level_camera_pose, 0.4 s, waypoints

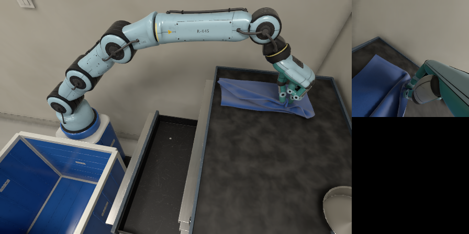R 343 502 492, 1 99 -11, 94 -4 -34, 0, tips 20 46 149, 20 65 151, 7 53 74, -12 51 67, -26 50 60. Camera 1529, -3 76 65, 100 4 0
R586625373501599489594496466000t500500500i500500500m500500500r500500500l500500500

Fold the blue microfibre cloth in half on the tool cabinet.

R591624380499597478597495475000t499515495i502485495m500500501l501500500
